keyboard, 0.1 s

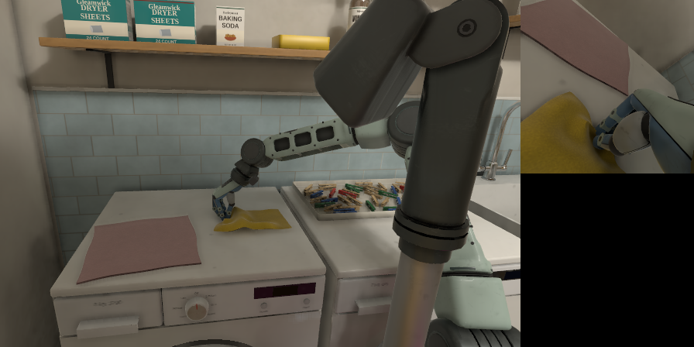R -94 430 888, 5 100 -4, -100 5 -6, 0, tips 13 31 105, 18 42 106, 3 44 106, -10 39 103, -23 40 92. Camera 1294, 1 31 95, 100 -3 0

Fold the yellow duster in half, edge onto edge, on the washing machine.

-
